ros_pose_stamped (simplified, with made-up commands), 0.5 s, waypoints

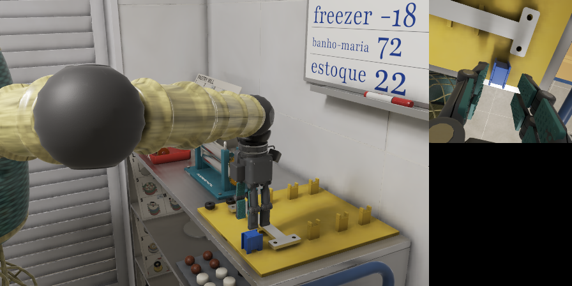R 597 -467 101, 0 0 -100, -11 -99 0, 44. Base. Camera 88 -1170 546, 48 82 -30, 86 -51 -2
pose: {position: {x: 0.5975, y: -0.4665, z: 0.1007}, orientation: {x: 0.999, y: -0.053, z: 0.000, w: 0.002}}
gripper: {position: 0.0438}
base: {forward: 0.0000, left: 0.0000, turn_left: 0.000}

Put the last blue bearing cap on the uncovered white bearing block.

pose: {position: {x: 0.5980, y: -0.4647, z: 0.0538}, orientation: {x: 0.999, y: -0.049, z: 0.000, w: 0.002}}
base: {forward: 0.0002, left: 0.0001, turn_left: 0.000}
